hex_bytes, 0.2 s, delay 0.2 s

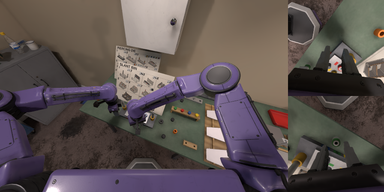R -41 615 242, 0 100 0, -95 0 -31, 40. L -181 580 319, 0 100 0, -13 0 99, 31. Base. Head 0 52. Camera 671, 0 79 62, 100 0 0

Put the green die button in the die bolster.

8028028958008008009B7800800800800800800AAD800800800800800
